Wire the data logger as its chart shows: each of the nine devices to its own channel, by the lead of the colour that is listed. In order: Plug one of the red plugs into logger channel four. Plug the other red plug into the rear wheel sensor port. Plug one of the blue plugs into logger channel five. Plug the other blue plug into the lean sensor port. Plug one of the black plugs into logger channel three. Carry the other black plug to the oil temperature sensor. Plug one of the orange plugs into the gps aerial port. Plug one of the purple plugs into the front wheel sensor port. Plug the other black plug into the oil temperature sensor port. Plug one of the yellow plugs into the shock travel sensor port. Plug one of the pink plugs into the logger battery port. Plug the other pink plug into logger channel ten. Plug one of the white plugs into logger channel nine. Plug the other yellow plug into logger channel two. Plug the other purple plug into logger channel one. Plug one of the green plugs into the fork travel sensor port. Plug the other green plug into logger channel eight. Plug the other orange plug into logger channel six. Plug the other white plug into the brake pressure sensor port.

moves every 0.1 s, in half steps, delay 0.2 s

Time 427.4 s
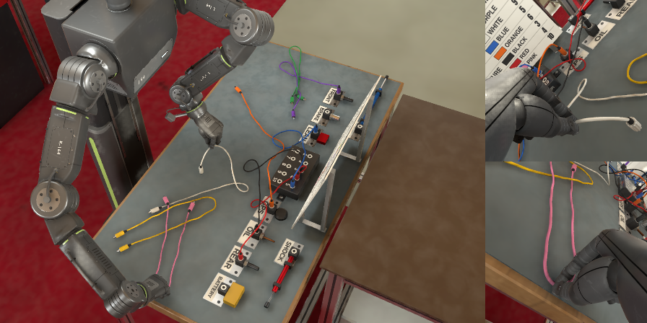C552 R434843407500600501554500584000t513535604i514544605m505537562r491534555l482533549e382766436 L471815519500600500420500560000t511464605i514457605m506463556r491465549l482465544e504720540

hold
hold
hold
L504506507e508502508
Re500500500 L508510514500502500500
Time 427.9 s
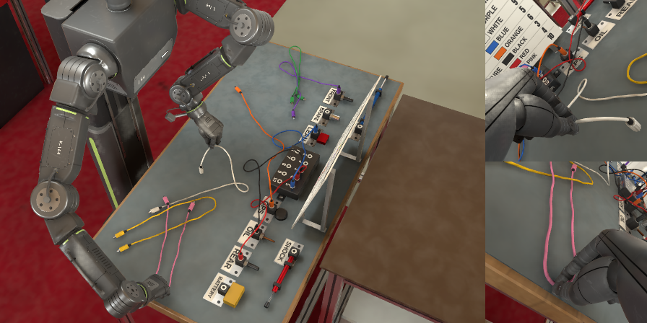C552 R434843407500600501554500584000t513535604i514544605m505537562r491534555l482533549e382766436 L471815519500600500420500560000t511464605i514457605m506463556r491465549l482465544e504720540

L517516525500504500500e523512525
L521522535500508500500e532520541
L528528540500514500500e552536572
L532536541500520500500e565558610
Re496502499 L532540544500524500500e568570639
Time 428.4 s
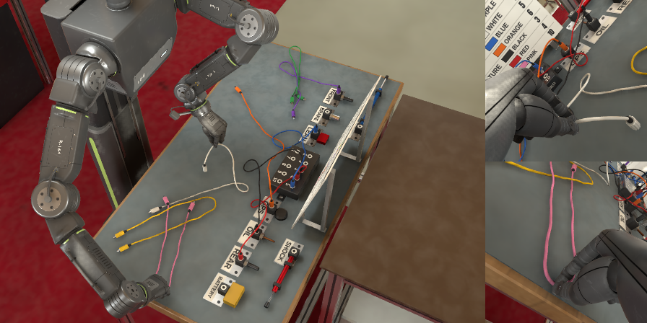C552 R434843407499600501554500584000t513535604i514544605m505537562r491534555l482533549e382765436 L475818524500600500423500564000t511464605i514457605m506463556r491465549l482465544e509725547

L530542547500528500500e556568650
L527546547499530499500e541562649
L527546544497532500500e525548641
L525546542497534500500e514536633
L525544542500534500500e505524622
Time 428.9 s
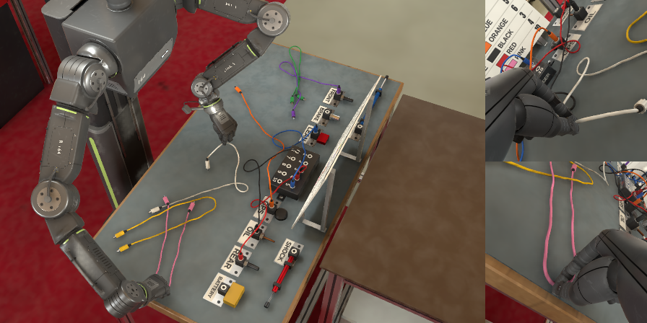C552 R434843407499600501554500584000t513535604i514543605m505537562r491534555l482533549e382766436 L481827533500600500438500578000t511464605i514457605m506463556r491465549l482465544e520739577

L527542544500532500500e498514609
L527540544500530500500e494508599
L528538545499526501500e490506589
L527536544499520501500e489506582
L523530540500514500500e484508575
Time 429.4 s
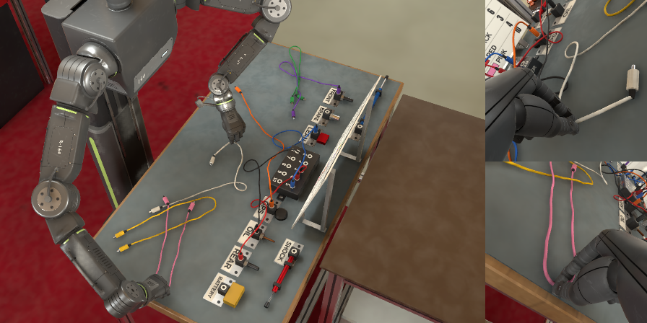C552 R434843407499600501554500584000t513535604i514543605m505537562r491534555l482533549e382766436 L487836542500600500458500591000t511464605i514457605m506463556r491465549l482465544e520744600

L517524534500508500500
L513520527e483508551
L507516518
L504510510
hold
